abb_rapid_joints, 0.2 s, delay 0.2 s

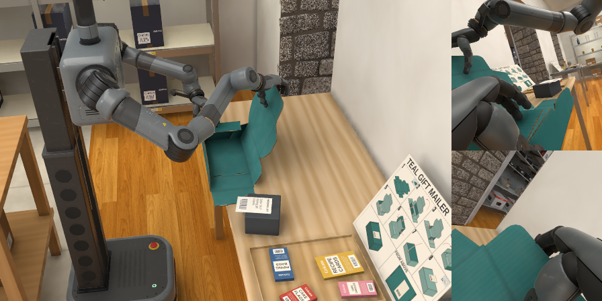R joints 50 33 -50 97 34 -49 32, 670 37 1035, 27 22 -94, 76 56 34, 67, tips 17 5 123, 28 90 125, 6 88 125, -16 88 121. L joints -5 57 -22 117 123 -40 -58, 408 110 887, -4 -68 -73, -53 64 -56, 51, tips 18 -17 124, 27 -90 125, 6 -81 124, -16 -88 121. Torso joints 700. Base. Camera 320 -1680 2021, 8 81 -57, 99 -12 -3
T_ROB_R: MoveAbsJ [49.9,33.3,-50.0,96.9,33.7,-48.7,32.2], vmax, fine, tool0;
T_ROB_R: g_MoveTo 67.0;
T_ROB_R: Set_thumb [16.7,5.5,123.4];
T_ROB_R: Set_index [27.5,90.1,124.6];
T_ROB_R: Set_middle [5.6,87.9,124.5];
T_ROB_R: Set_ring [-16.3,88.4,121.2];
T_ROB_L: MoveAbsJ [-5.0,57.5,-21.7,117.3,123.3,-40.2,-58.3], vmax, fine, tool0;
T_ROB_L: g_MoveTo 51.4;
T_ROB_L: Set_thumb [17.8,-17.5,123.5];
T_ROB_L: Set_index [27.5,-89.6,125.2];
T_ROB_L: Set_middle [5.6,-81.2,124.4];
T_ROB_L: Set_ring [-16.2,-87.6,121.1];
Set_torso [700.1];
Set_base [0.0,0.0,0.0];

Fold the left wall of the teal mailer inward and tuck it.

T_ROB_R: MoveAbsJ [46.8,37.8,-48.3,112.8,32.5,-59.9,37.6], vmax, fine, tool0;
T_ROB_R: g_MoveTo 65.6;
T_ROB_R: Set_thumb [16.7,6.3,123.4];
T_ROB_R: Set_index [27.5,86.6,124.7];
T_ROB_R: Set_middle [5.6,88.0,124.6];
T_ROB_R: Set_ring [-16.6,88.1,121.2];
T_ROB_L: MoveAbsJ [-4.7,57.7,-22.1,117.1,122.8,-39.8,-57.7], vmax, fine, tool0;
T_ROB_L: g_MoveTo 57.6;
T_ROB_L: Set_thumb [16.7,-13.6,123.5];
T_ROB_L: Set_index [27.5,-91.6,125.2];
T_ROB_L: Set_middle [5.6,-81.4,124.3];
T_ROB_L: Set_ring [-16.1,-83.5,120.5];
Set_base [-0.1,0.0,0.0];
